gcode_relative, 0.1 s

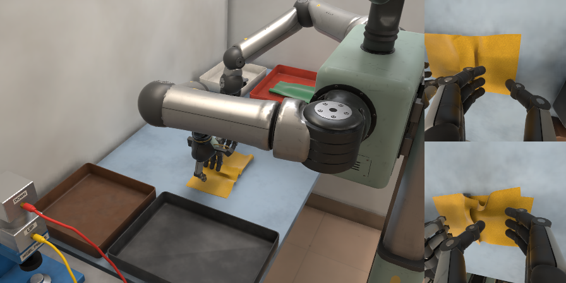R 506 -193 56, 0 20 -98, 1 -98 -20, 36, tips 0 -28 145, 23 26 147, 0 26 147, -23 26 147. L 489 -50 56, 0 -20 -98, -1 98 -20, 36, tips 0 28 145, 23 -26 146, 0 -26 146, -23 -26 147. Base. Camera -63 920 933, 40 -72 -56, -88 -48 0

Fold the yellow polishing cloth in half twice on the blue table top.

T1 G91 G1 X0.5 Y0.2 Z-5.1 A0.0 B0.0 C0.0 S36.4
T2 G91 G1 X0.2 Y-0.3 Z-5.1 A0.0 B0.0 C0.0 S36.1
